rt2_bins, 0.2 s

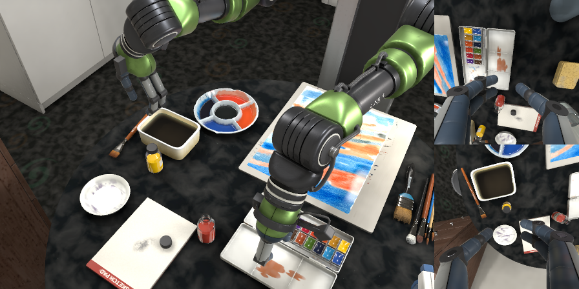R 579 -320 240, 0 0 -100, 11 99 0, 46, tips 0 -32 146, 12 31 147, -12 31 147. L 702 72 189, -10 0 -99, 99 0 -10, 30, tips 0 24 146, 12 -23 147, -12 -23 147. Camera 1043 170 835, -56 -36 -75, -54 84 0

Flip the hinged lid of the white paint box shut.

0 129 128 114 128 128 128 161 128 128 128 128 128 128 128 128 128 129 128 114 128 128 128 195 128 128 128 128 128 128 128 128 128
